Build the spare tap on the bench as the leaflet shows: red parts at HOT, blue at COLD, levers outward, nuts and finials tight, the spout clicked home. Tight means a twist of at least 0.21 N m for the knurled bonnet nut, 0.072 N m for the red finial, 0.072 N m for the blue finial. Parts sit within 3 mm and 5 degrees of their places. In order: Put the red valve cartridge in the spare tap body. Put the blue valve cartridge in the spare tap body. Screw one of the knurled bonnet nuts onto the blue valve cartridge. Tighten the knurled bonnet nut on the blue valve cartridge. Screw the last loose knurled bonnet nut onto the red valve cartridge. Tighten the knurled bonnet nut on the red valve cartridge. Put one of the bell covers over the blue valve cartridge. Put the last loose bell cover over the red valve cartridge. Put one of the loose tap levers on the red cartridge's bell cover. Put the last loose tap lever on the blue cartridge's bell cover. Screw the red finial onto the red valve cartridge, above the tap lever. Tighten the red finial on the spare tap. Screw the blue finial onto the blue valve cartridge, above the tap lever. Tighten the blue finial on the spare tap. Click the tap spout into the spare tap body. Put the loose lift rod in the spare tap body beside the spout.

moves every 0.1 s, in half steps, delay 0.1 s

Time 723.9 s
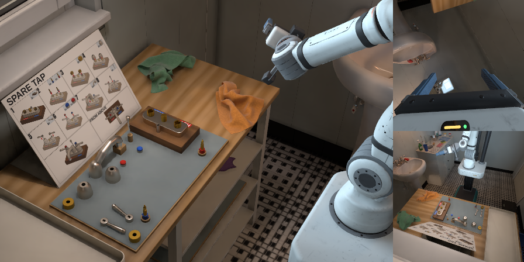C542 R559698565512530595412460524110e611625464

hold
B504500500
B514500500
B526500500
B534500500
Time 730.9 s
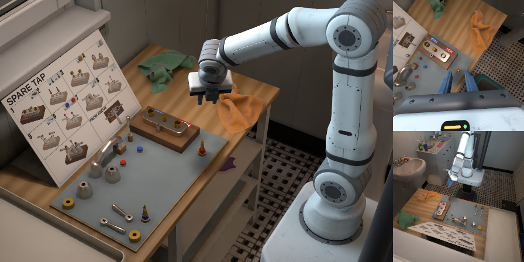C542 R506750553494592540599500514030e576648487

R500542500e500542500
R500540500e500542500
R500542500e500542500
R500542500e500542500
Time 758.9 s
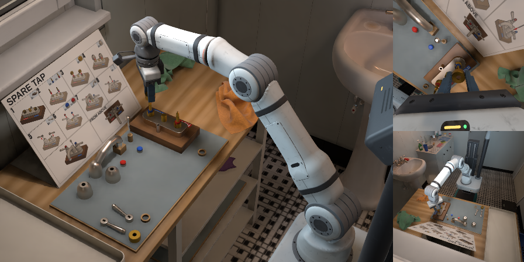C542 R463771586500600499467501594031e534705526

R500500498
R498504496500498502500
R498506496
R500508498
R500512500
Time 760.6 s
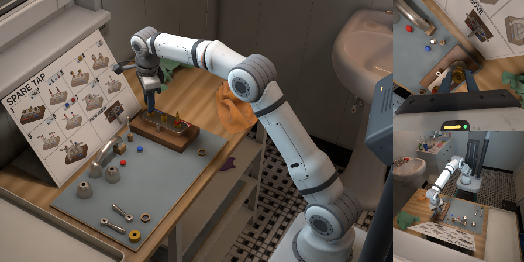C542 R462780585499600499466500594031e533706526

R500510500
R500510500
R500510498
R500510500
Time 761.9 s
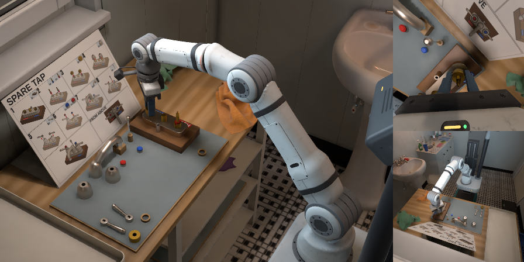C542 R462785585499600499476500597031e532707526

R500504502500612500500
R500504500500612500500
R500504500500612500500
R500506500500612500500
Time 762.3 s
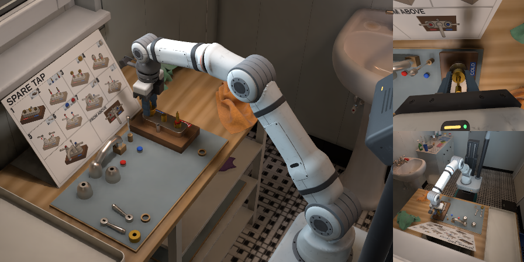C542 R462785585499600500552500586031e533707526

R500506500498612500500
R500506500498612500500
R500506500500612500500
R500506500500612502500
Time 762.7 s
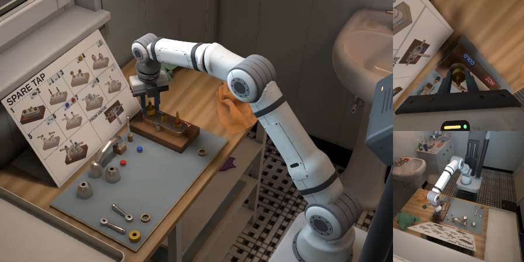C542 R463785586500600500597500523031e532707527

R500506498498612502500
R500506498498612502500
R500504498498612500500
R500504498500612500500
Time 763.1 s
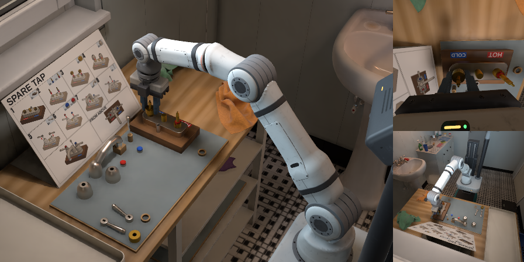C542 R463785585499600500584501446031e533706526

R498504498500612502500
R498504498498612502500
R498502498498612500500
R498502498500612500500
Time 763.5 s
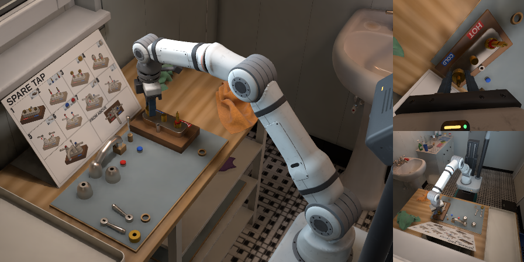C542 R463785585499600500521500402031e533706526

R498500498500604500514
R498500500498568500508
hold
R500500500500506500500
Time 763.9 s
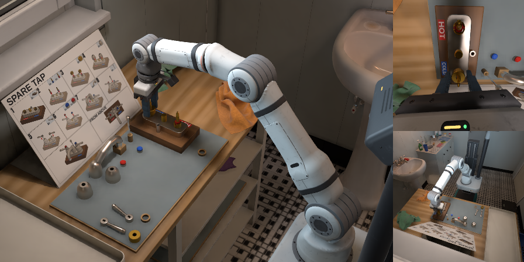C542 R463785585500600500455499411042e533706526

hold
hold
R500498500500492502500
R500498500500454502500
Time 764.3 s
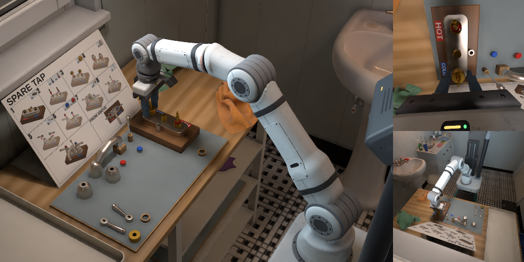C542 R463785585500600500452499412039e533706526

R500498500502412500500
R500500502502390500500
R498500500500386500500
R500500500500386500500
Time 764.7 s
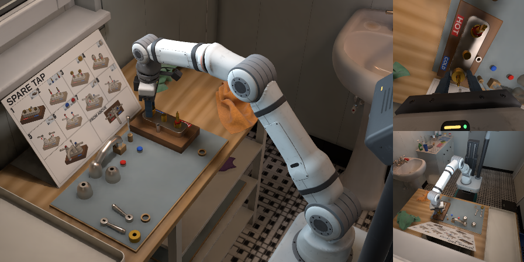C542 R462785585499600500502500400039e533706526

R500500500502386500500
R500498500502386500500
R500498500500386500500
R500500500500386498500
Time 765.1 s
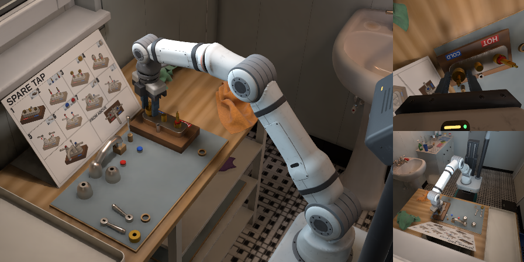C542 R462785585499600500575501434039e533706526

R502500500502386500500
R500500500502384500500
R500500500500386500500
R500500500500386498500
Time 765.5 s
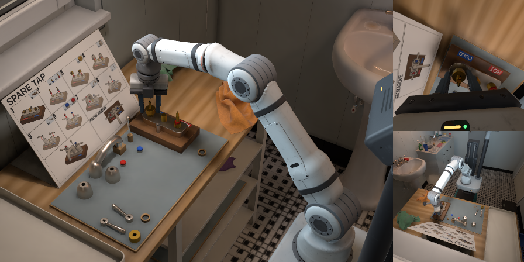C542 R462785585499600500600501510039e533706526

R500500500500386500500
R500498500500386500500
R500500500502386500500
R500500500502386500500
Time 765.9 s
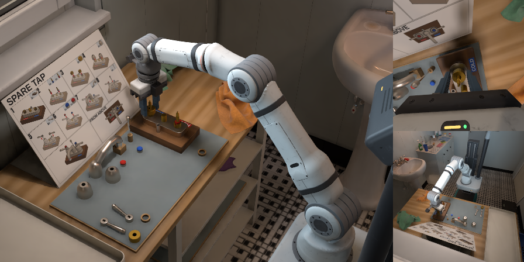C542 R462785585499600499552501585039e533707526

R502500498500386500500
R502500500500386500500
R500500500502384500500
R500498500502386500500
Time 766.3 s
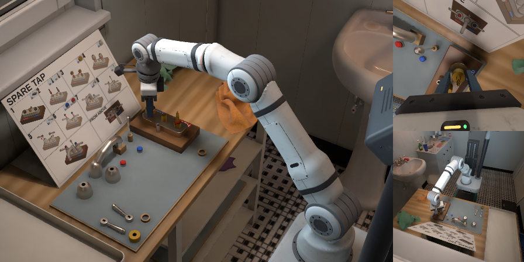C542 R462785585499600499483500599039e533706526

R500498500500386500500
R500498500500386500500
R500500500502386500500
R500500500502386500500
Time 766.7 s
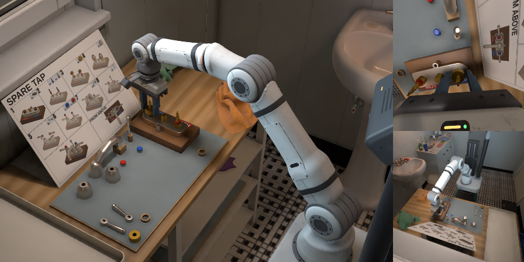C542 R462785585499600499416500554039e533707526

R500500500500392500500
R500500500500430500500
hold
hold
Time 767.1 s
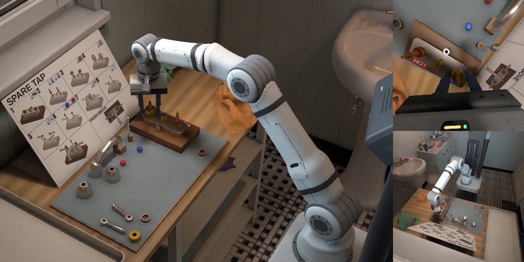C542 R462785585499600500401499487039e533707526

hold
R500500500500454500500
R500498500500416500480
R500498500500434500500
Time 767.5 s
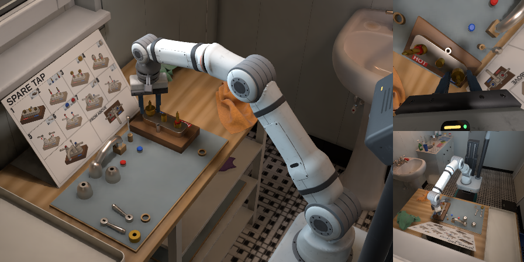C542 R462785585499600500403499475039e533707526

R502500500500474500500
hold
R500500498500508500500
R500500498500546502500
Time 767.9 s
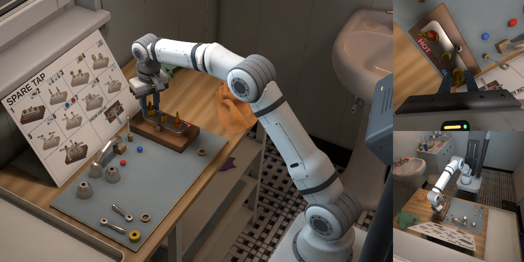C542 R463785585500600500415499447030e533706526

R500500498500588500500
R498500498498610500500
R498500498498614502500
R498500498498616500500
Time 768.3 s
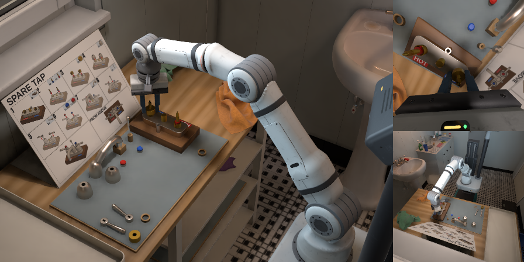C542 R463785585499600500400499506030e533706526

R498500498498616500500
R498500498500616502500
R498500498500616502500
R498500498498616502500
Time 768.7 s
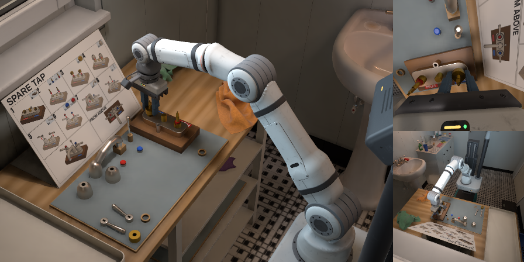C542 R463785585500600500428500570030e533706526

R498500500498616502500
R498500500498616502500
R498500500498616502500
R498500500500616502500
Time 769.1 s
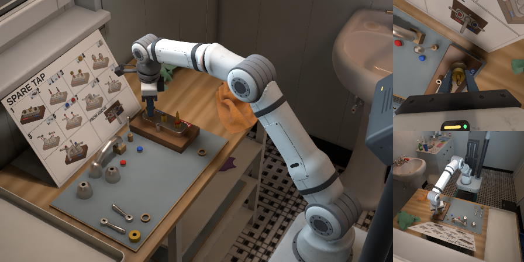C542 R463785585500600500502500600030e533706526

R498500500500618502500
R498500500498618502500
R498500500498616502500
R498500500500614502500
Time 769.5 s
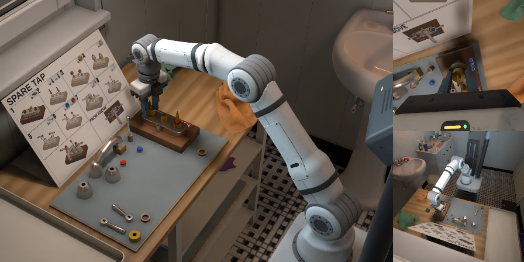C542 R463785585500600500576500565030e533706526

R498500500500614502500
R498500502498614502500
R498500502500614502500
R498500502500614502500
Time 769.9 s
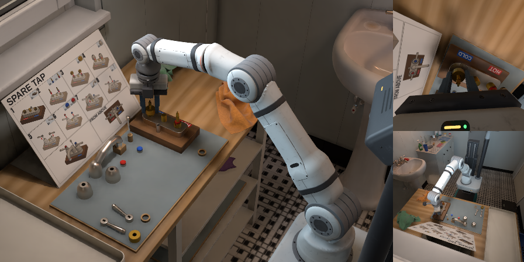C542 R463785585500600500599500489030e532707526

R498500502500614502500
R498500502500616502500
R500500500500616502500
R500500500500614502500
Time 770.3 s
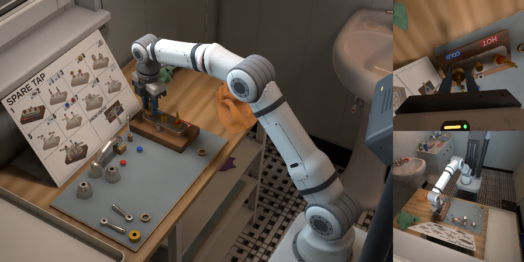C542 R463785585500600499560500420030e532707527

R500500500500614502500
R500500500500614500500
R500500500500608500514
R500500500500568500509
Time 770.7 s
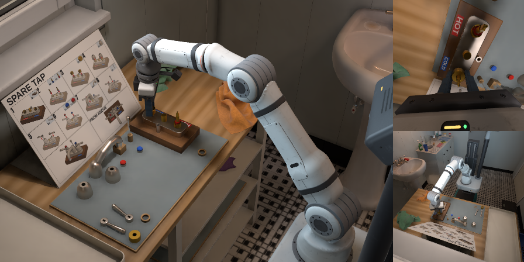C542 R462785585499600500482499402030e533707526

R500500500500526500500
hold
R500500500500494500500
R500500500500454500500
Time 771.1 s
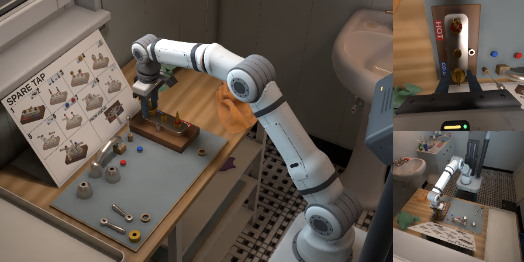C542 R462785585499600500453499412039e533707526

R500500500500412500500
R500500500500390500500
R500500500500386502500
R500500500500386502500
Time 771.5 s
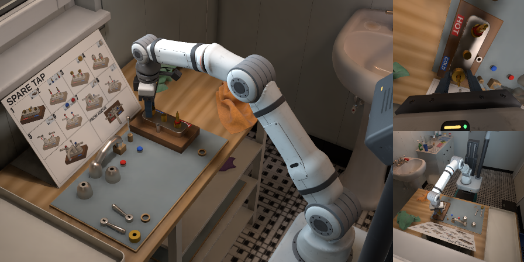C542 R462785585500600500502500400039e532707527

R502498500502386500500
R502498500502386500500
R500498498500386500500
R500500500500386500500
